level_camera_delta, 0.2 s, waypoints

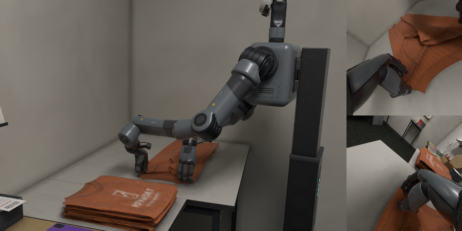R 85 532 1408, 1 100 2, -26 2 -97, 34, tips 16 21 123, 26 72 125, 6 72 125, -15 72 121. L -131 531 1465, 0 100 1, -26 1 -96, 35, tips 17 -21 124, 26 -72 125, 6 -72 125, -15 -72 121. Base. Camera 550, 0 18 98, 100 -3 0

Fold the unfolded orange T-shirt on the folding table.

R499502500500500500496t501503500i500497500m500499500r500495500 L500504499499500500498t500497500i500501500m500501500r500505500 B500500500
